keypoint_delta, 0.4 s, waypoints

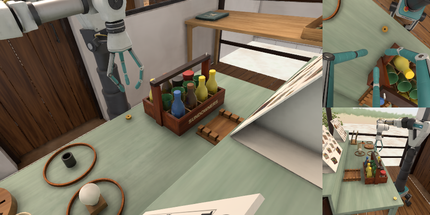R -158 361 634, 0 100 0, 68 0 74, 46, tips 0 -29 199, 25 15 199, -26 15 199. Base. Camera 566, -6 60 80, 100 9 0

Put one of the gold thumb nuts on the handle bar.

R470574520529500488470501510t500500500i500499500m500500499 B500500500
